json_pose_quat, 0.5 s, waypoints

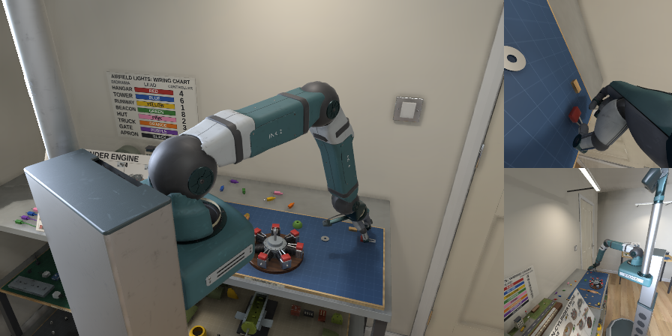R 696 -96 34, 20 -42 -89, 92 40 2, 21, tips 17 22 106, 17 72 108, 6 44 74. Base. Camera -278 -458 794, 66 59 -47, 66 -75 -1
{"arm": {"position": [0.696, -0.096, 0.034], "rotation": [0.204, 0.535, 0.811, -0.124], "gripper": 0.021, "thumb": [0.017, 0.022, 0.106], "index": [0.017, 0.072, 0.108], "middle": [0.006, 0.044, 0.074]}, "base": [0.000, 0.000, 0.000]}

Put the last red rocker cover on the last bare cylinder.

{"arm": {"position": [0.693, -0.092, 0.008], "rotation": [0.205, 0.533, 0.812, -0.123], "thumb": [0.016, 0.022, 0.106]}}
